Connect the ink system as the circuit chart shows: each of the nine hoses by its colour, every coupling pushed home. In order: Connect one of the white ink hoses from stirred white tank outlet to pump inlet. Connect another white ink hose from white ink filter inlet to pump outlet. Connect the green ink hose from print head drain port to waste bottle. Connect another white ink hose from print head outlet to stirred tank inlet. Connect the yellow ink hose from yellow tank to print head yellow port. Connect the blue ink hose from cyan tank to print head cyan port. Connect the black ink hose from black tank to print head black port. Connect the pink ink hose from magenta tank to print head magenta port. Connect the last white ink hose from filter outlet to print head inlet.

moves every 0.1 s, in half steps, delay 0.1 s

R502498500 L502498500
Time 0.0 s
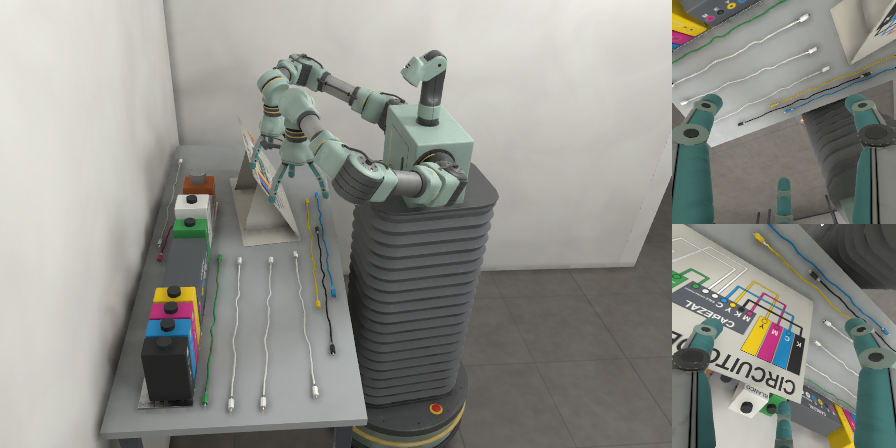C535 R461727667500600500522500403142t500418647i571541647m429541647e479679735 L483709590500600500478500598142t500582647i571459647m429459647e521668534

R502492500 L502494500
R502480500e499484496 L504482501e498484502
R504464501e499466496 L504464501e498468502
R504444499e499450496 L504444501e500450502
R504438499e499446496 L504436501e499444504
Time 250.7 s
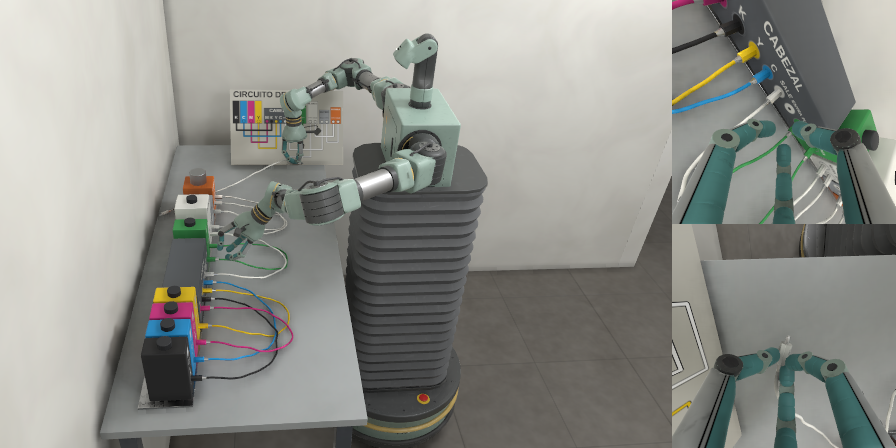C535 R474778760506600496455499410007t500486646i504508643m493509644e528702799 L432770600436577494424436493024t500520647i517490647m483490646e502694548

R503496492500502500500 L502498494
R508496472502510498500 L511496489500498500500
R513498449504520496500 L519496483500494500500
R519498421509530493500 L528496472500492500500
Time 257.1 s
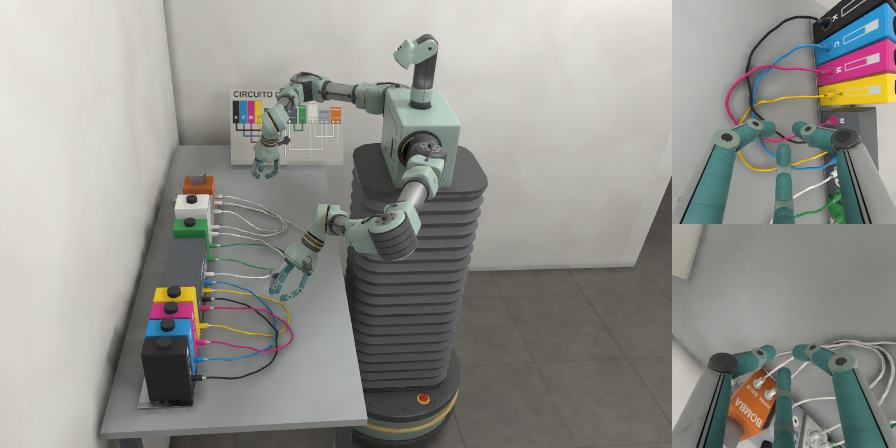C535 R443764711476593527534534412023t500480647i517510647m483510647e483704760 L474768552447577464437436457024t500520647i517490647m483490646e542695520

R447498545518458507500
R447498547520458507500
R445498548520456507500
R447498549520456507500
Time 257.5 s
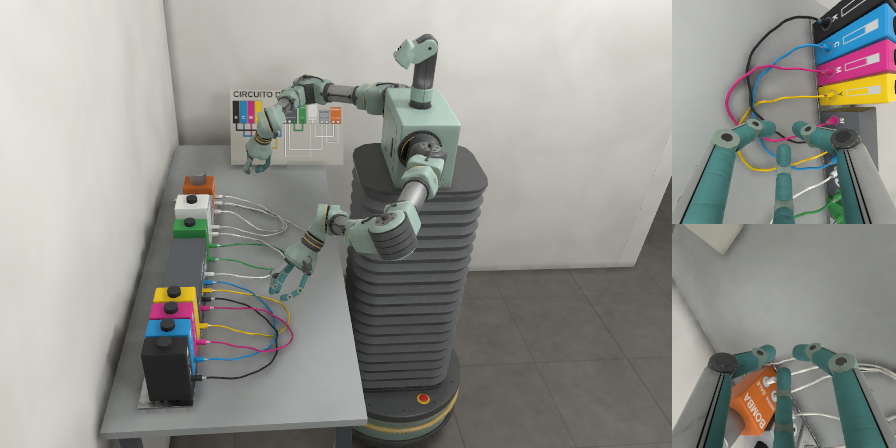C535 R433764718466589530553544428023t500480647i517510647m483510647e485708763 L474768552447577464437436457024t500520647i517490647m483490646e542695520

R447498549520456507500
R449496547520458507500
R449498547520458507500
R449496547518458507500
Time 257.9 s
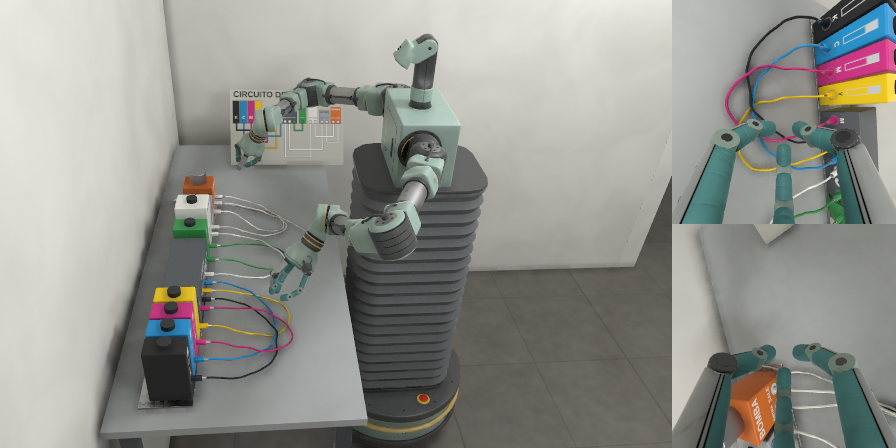C535 R424764726455584530567554449023t500480647i517510647m483510647e489712767 L474768552447577464437436457024t500520647i517490647m483490646e542695520

R460498535514466505500
R476496522
R493498508504492502500
hold
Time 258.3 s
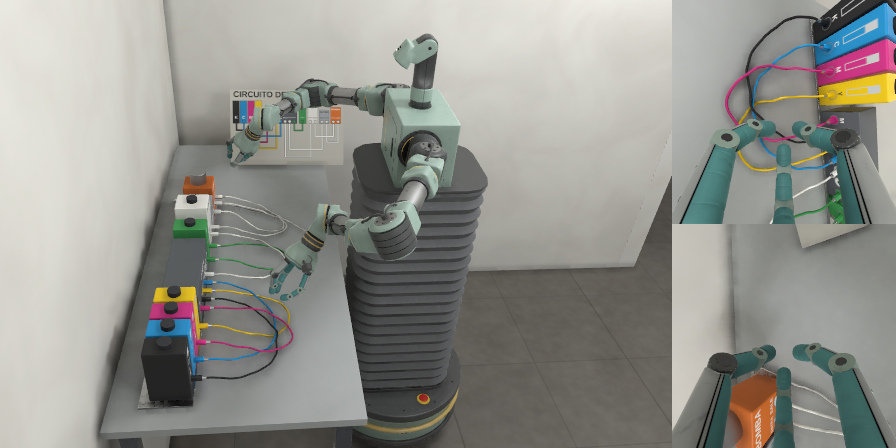C535 R419764730451582528572557459023t500480647i517510647m483510647e491713770 L474768552447577464437436457024t500520647i517490647m483490646e542695520

hold
R502496500
hold
hold
R502498502
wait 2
R496500500500486498500
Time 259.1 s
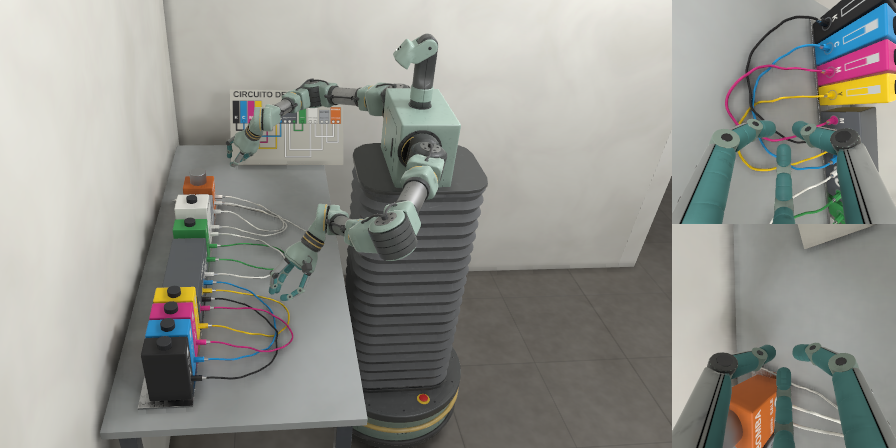C535 R419764730450582528571557460023t500480647i517510647m483510647e491713770 L474768552447577464437436457024t500520647i517490647m483490646e542695520

R490502499498472496500
R484504499498460496500
R482504499498456496500
R482506497498456496500
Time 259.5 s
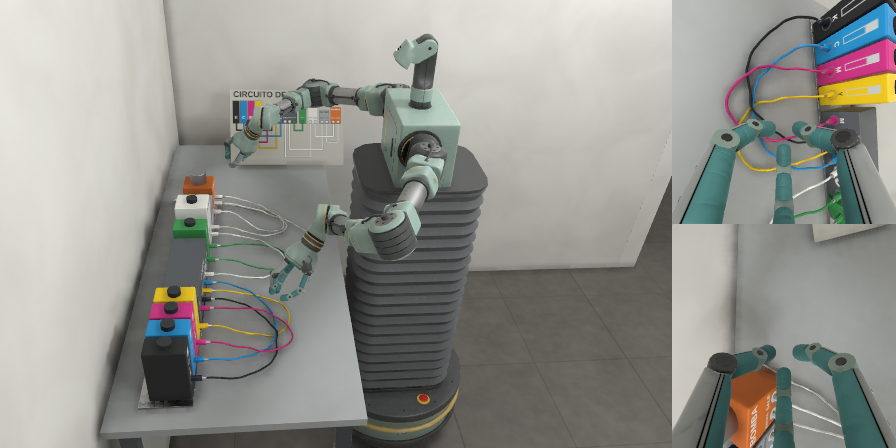C535 R417765729448583520578555471023t500480647i517510647m483510647e493714772 L474768552447577464437436457024t500520647i517490647m483490646e542695520

R482506495498456494500
R482506497498456494500
R480504497498456494500
R480504497498456496500
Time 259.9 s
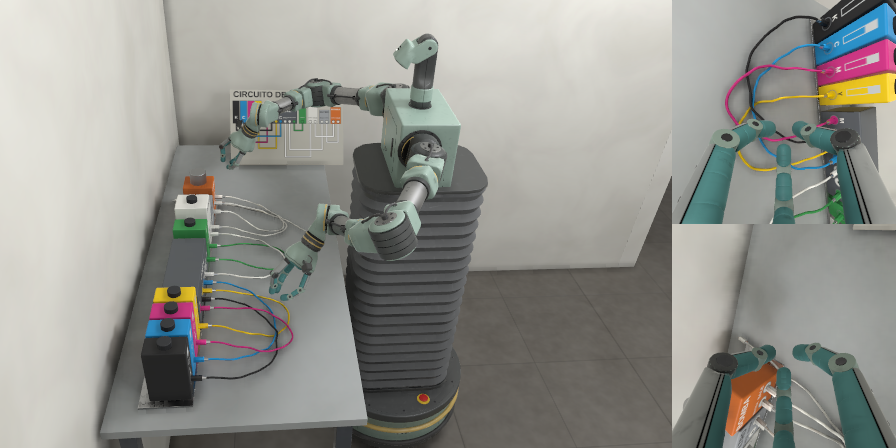C535 R413767728448585506585552492023t500480647i517510647m483510647e495714774 L474768552447577464437436457024t500520647i517490647m483490646e542695520

R482504497498458496500
R490504499498470498500
R496500500
R500498500500496500500
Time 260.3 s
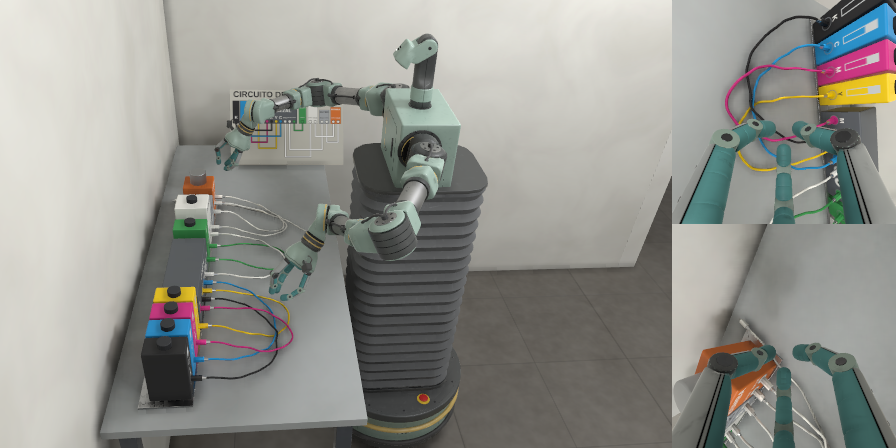C535 R410768727450587494586550511023t500480647i517510647m483510647e496715775 L474768552447577464437436457024t500520647i517490647m483490646e542695520

hold
hold
R498502496500498502500t500505500i496498500m504498500 L502494530500488500500
R494508494498494506500i495497500m505498500 L502492560500474500500
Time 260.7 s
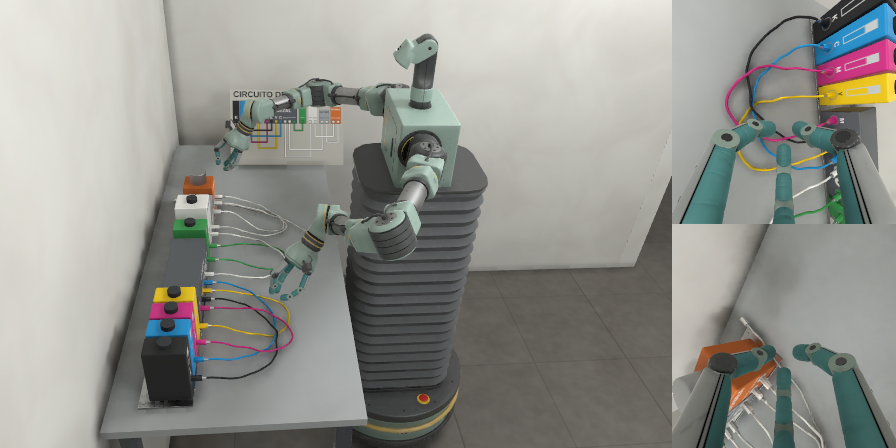C535 R410768727450587493586550511023t500481647i517510647m483510647e495715775 L474768552447577464437436457024t500520647i517490647m483490646e541695521

R491514489497492510500t500506500m505497500 L502488590500462500500
R489516489497490512500t500506500i495497500m505497500 L505488601500456500500e337472597
R487516489497490512500t500505500i495497500m505497500 L509486605498454500500
R489514487497488512500t500506500i495497500m505497500 L515484605498454500500
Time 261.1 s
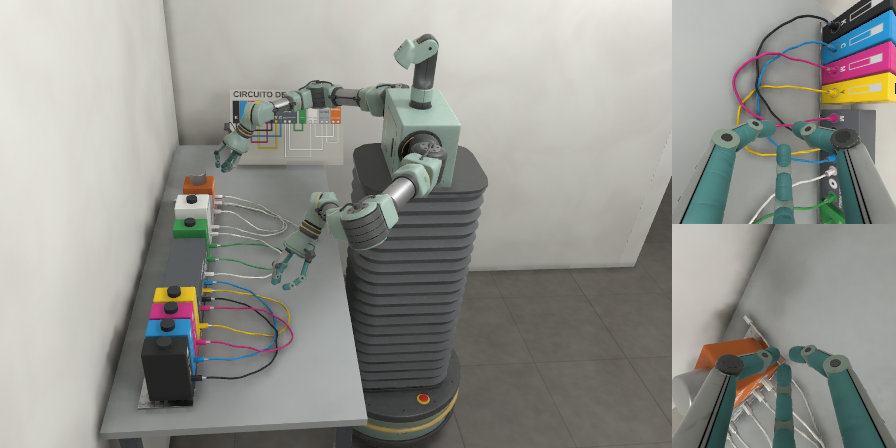C535 R408770725446584490583554515010t500488647i512507647m488507647e496718774 L474766566456577454447436444024t500520647i517490647m483490646e516692535

R489512487495490512500t500506500i494497500m505497500 L519488604498454500500
R491512487495490512500t500506500i494497500m505497500 L519494602500452500500
R489512487495490512500t500502499i496498498m503498498 L519500604500452500500
R489512485497490512500t500507496i491495495m509495495 L515502603500452500500
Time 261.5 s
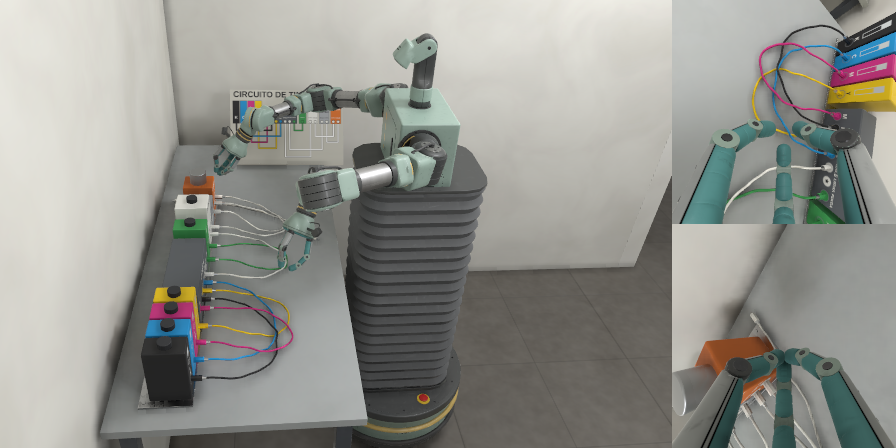C535 R406773723442580485578560518000t500493648i507505648m493504648e497721774 L477765584470577443464436432024t500520647i517490647m483490646e494683560

R487514485497490512500t500511494i487492492m513492492 L515506603500454500500
R487514485497490512500i486492492m514492492 L513506601500454500500e453492629
R487514485497490512500t500511495i487492492 L513506601502454500500e464502616
R489512485497490510500 L513506601502454500500
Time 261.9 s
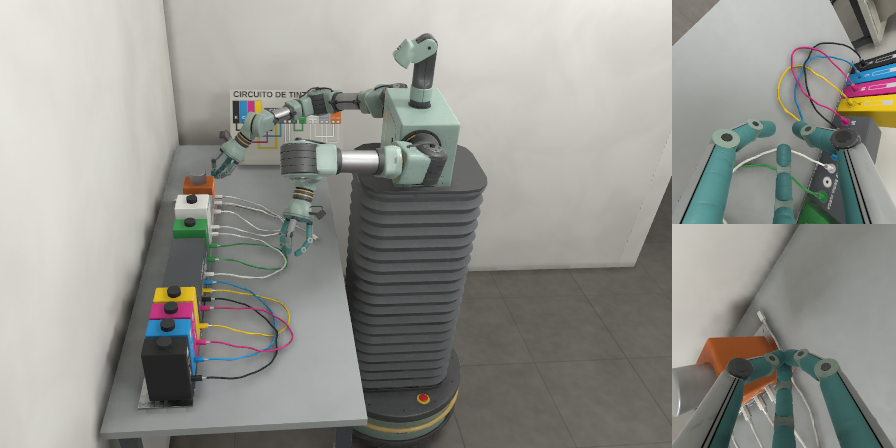C535 R403776721438576479572565522000t500494647i506504647m494504647e497724773 L480766601486576437484435426024t500520647i517490647m483490646e485680584

R489510485497490512500 L513506601502454500500
R489512485497490512500 L513506599500454500500
R487516483497490512500 L513506599500454500500
R487514483497490512500 L511506599502454500500
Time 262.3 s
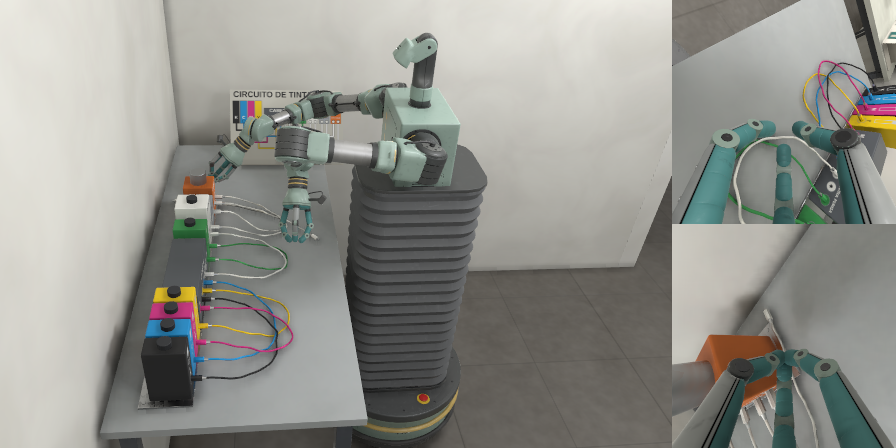C535 R400779718434570474566571525000t500494647i506504647m494504647e498726772 L482768621506576436508435424024t500520647i517490647m483490646e482680603

R487516481497490512500 L511508599502454500500
R489518481497490512500 L513510599502454500500e501530578
R489520479495490510500 L515512599502454500500e501544572
R490524477495492508500 L515516599502454500500e500564560
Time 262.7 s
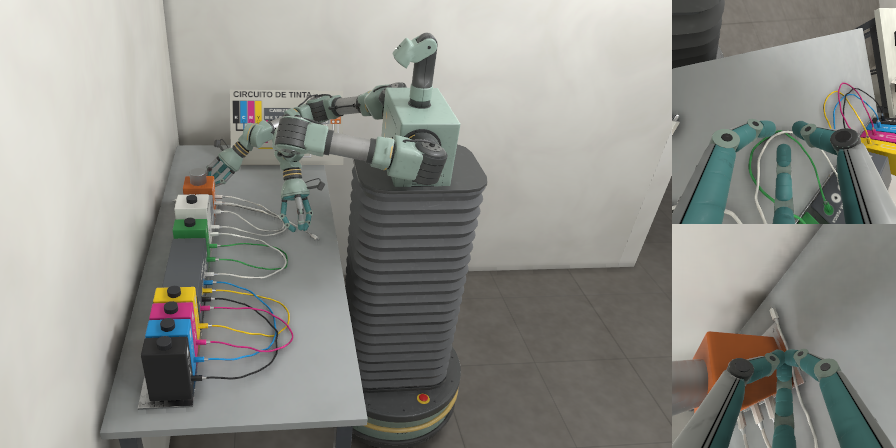C535 R397782715432566468559575528000t500494647i506504647m494504647e497730769 L485770639524576440528436429024t500520647i517490647m483490646e482683618

R492524477498494506500 L513518599502454500500e502570554
R493520478498494506500 L513522599500454500500e504578554
R497518480 L514526597500456500500e510584557
R499516486500498504500 L514530591500458500500e514584553
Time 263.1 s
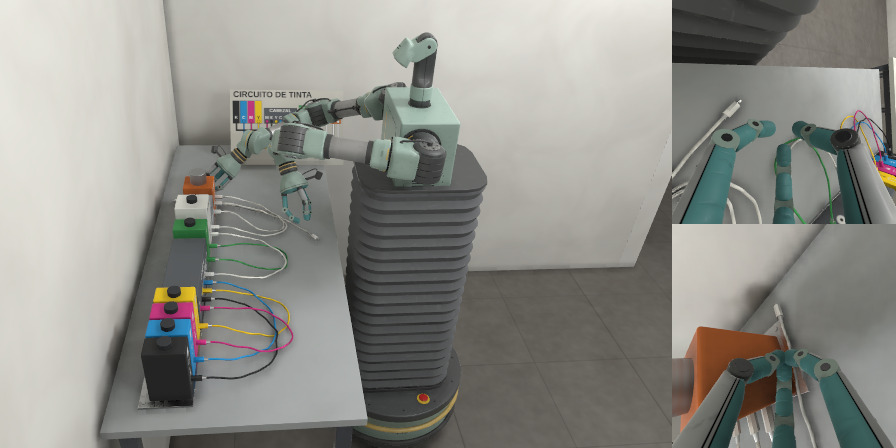C535 R395786712431563465556578528000t500494647i506504647m494504647e496733766 L487773654537576448544435438024t500520647i517490647m483490646e483695627

R499512486500498504500 L510538567500470500500e515584539
R499506488 L508546537502482500500e512576525
R501504490 L505540512e509560511
L504520500502496502500
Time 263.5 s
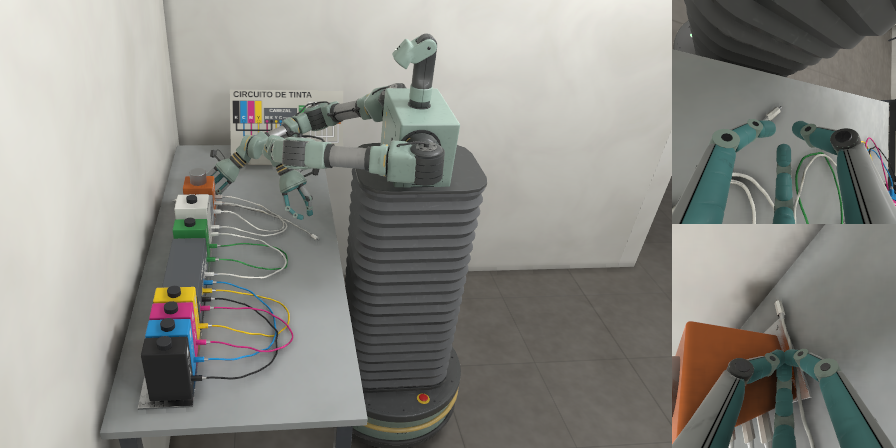C535 R394789710430562464555579529000t500494647i506504647m494504647e496734765 L488780666546576455554435446024t500520647i517490647m483490646e485708632

hold
L502498498500500502500
hold
hold
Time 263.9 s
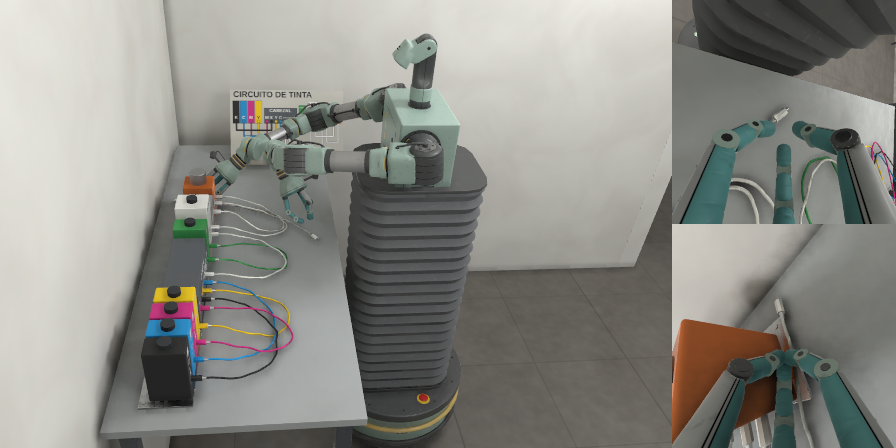C535 R394789710430562464555579529000t500494647i506504647m494504647e496735764 L488782666546577455555436447024t500520647i517490647m483490646e485709631

hold
hold
R504496496 L502498494
R506496494 L503500492
L503500492
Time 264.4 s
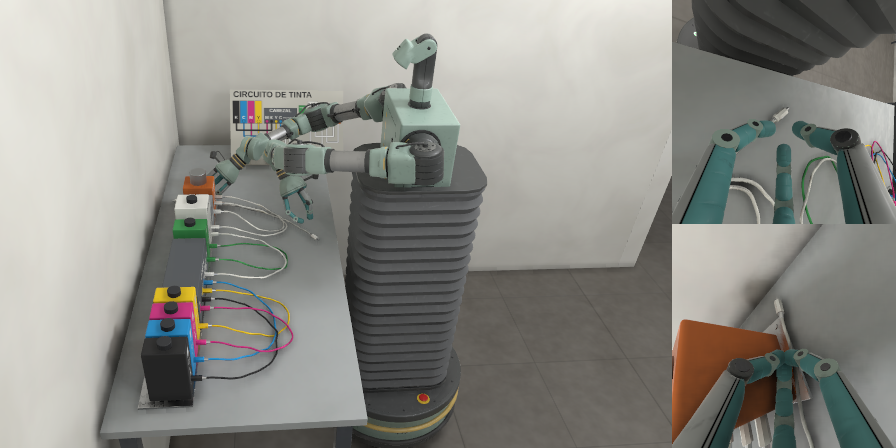C535 R394789710430562464555579529000t500494647i506504647m494504647e496735764 L488782666546577455555436447024t500520647i517490647m483490646e485709631

R504496494
hold
hold
R503504488
R503512482
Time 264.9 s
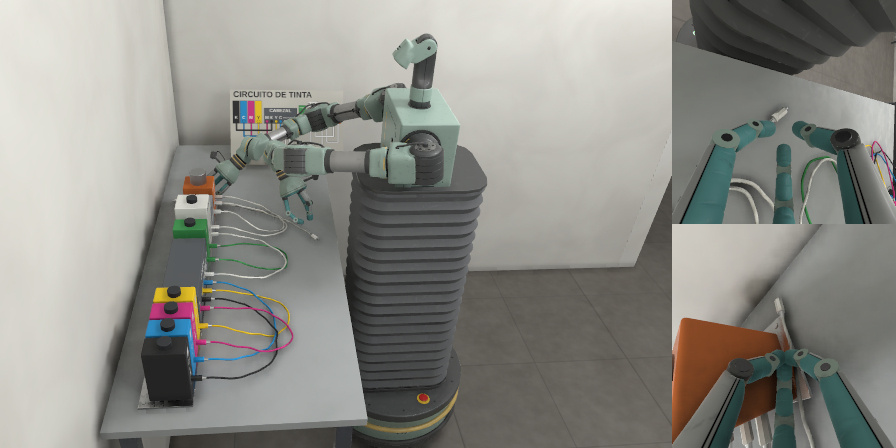C535 R395790709430562464555579529000t500494647i506504647m495504647e496735764 L488782665546577455555436447024t500520647i517490647m483490646e485709631

R505522480
R505524480
R505520490
R502514502500502500500
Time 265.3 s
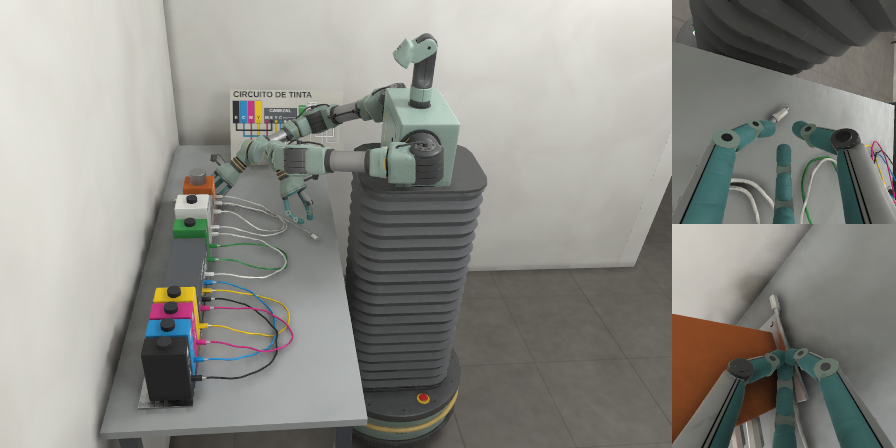C535 R395793709430562464555579529000t500494647i507504648m495504647e496736763 L488782665546577455555436447024t500520647i517490647m483490646e485709631

R503508514500506500500
R504508526500510498500
R506508534502512498500
R505504540502512498500
